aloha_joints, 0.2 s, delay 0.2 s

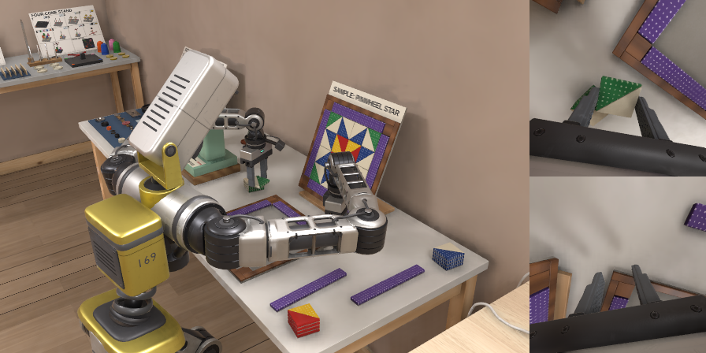R joints 86 37 -84 92 -93 94 125, 480 -161 827, 0 0 -100, -94 -35 0, 42. L joints 99 40 -99 85 -83 87 -34, 508 213 845, 0 0 -100, -98 -20 0, 55. Torso joints 276. Base. Camera -492 -977 1658, 58 67 -46, 74 -67 -4
[1.731, 0.702, -1.734, 1.488, -1.447, 1.523, -0.597, 0.50, 1.508, 0.646, -1.464, 1.612, -1.620, 1.642, 2.173, 0.38, 0.276, 0.000, 0.000, 0.000]

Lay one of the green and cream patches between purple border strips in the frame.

[1.766, 0.606, -1.787, 1.630, -1.420, 1.455, 0.370, 0.45, 1.495, 0.915, -1.456, 1.565, -1.615, 1.632, 1.227, 0.42, 0.276, 0.000, 0.000, 0.000]
